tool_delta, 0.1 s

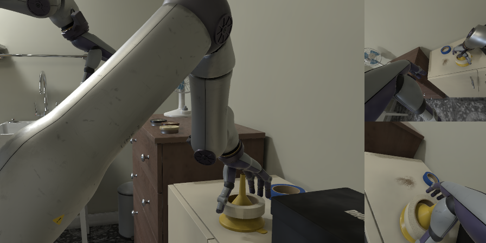R 146 307 788, 0 100 4, 73 -3 69, 106, tips 16 -25 128, 30 127 129, 6 128 131, -19 127 126. L -192 32 816, 0 100 0, -73 0 -69, 106, tips 17 12 136, 28 -115 137, 6 -116 138, -18 -116 134. Camera 360, 0 13 99, 100 0 0

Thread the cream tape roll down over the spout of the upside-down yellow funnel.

R500500495t500500500i500499501m500500500r500501500
